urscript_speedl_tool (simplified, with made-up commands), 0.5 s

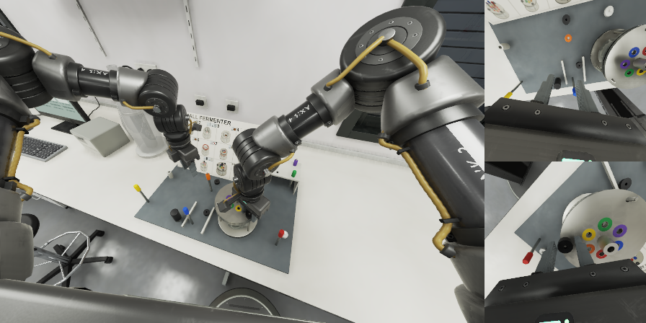R 24 512 252, 0 100 0, -72 0 70, 36. L -192 443 390, 0 100 0, 74 0 -67, 42. Base. Camera 683, 0 72 70, 100 0 0

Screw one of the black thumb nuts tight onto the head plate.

right: speedl(in_tool([0.000, 0.000, -0.001, 0.00, 0.01, -1.66]), a=5)
right: rq_move(173)
left: speedl(in_tool([0.000, 0.000, 0.000, 0.00, 0.00, 0.00]), a=5)
left: rq_move(157)
set_base([0.000, 0.000, 0.000])
